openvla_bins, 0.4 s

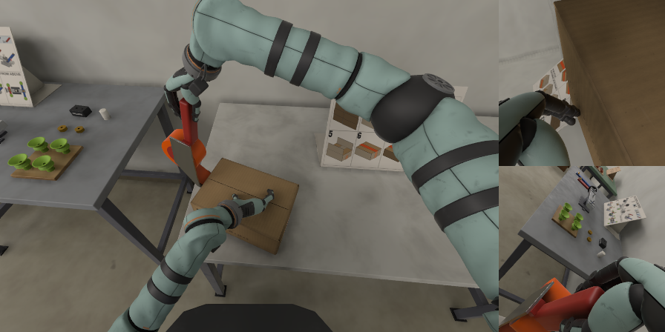R -131 -109 458, 2 63 78, -91 -31 27, 17, tips 13 24 104, 18 53 105, 3 54 105. L 6 84 594, -2 -27 96, -100 8 0, 81, tips 9 8 102, 18 -91 103, 3 -90 105. Base. Head 0 45. Camera 620, 0 -64 -77

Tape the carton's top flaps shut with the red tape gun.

146 128 117 137 110 142 6 128 128 128 128 128 128 128 128 128 128 128 128 128 128 128 255 128 128 128 128 128 128 128 128 128 128 128 128 128 128
